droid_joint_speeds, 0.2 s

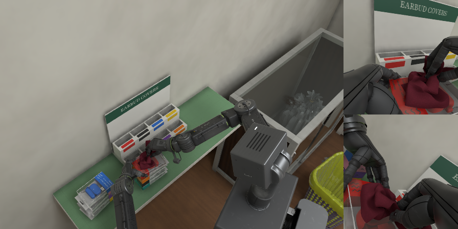R joints 54 60 -81 115 6 -39 75, 538 -176 990, 36 16 -92, 88 26 39, 0, tips 17 34 105, 18 46 107, 4 42 106, -9 34 100, -24 40 92. L joints 48 15 -62 73 76 -37 26, 548 -103 968, -30 -68 -67, -91 41 -1, 81, tips 15 9 104, 20 -89 104, 3 -87 106, -10 -88 102, -22 -80 90. Torso joints 834. Base. Camera 93 479 2207, 30 -57 -76, -87 -49 3

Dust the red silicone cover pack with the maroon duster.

[0.00, 0.39, 0.04, 0.19, 0.10, 0.19, -0.04, 1.00, 0.000, 0.000, 0.000, 0.000, 0.000, 0.000, 0.000, 0.000, 0.000, 0.000, 0.000, 0.000, 0.000, 0.000, 0.000, 0.01, 0.00, 0.00, 0.00, 0.00, -0.01, 0.01, 0.13, 0.000, 0.000, 0.000, 0.000, 0.000, 0.000, 0.000, 0.000, 0.000, 0.000, 0.000, 0.000, 0.000, 0.000, 0.000, -0.004, 0.000, 0.000, 0.00]
